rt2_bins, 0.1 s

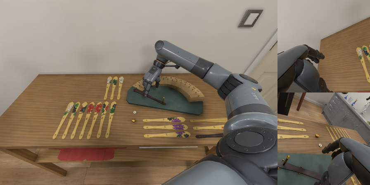R 545 -310 80, -1 2 -100, -28 96 2, 59, tips 17 -4 124, 28 99 126, 6 44 75, -13 40 66. L 516 320 295, 0 0 -100, -100 0 0, 96, tips 17 13 122, 29 -106 123, 6 -107 125, -18 -107 121. Base. Head -25 46. Camera 123 -34 573, 63 -29 -72, -42 -91 0

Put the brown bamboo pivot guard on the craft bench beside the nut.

0 128 128 126 128 128 128 139 128 130 126 128 126 128 128 128 128 128 128 128 128 128 128 128 128 128 0 128 128 128 128 128 128 128 128 128 128 128 128 128 128 128 128 128
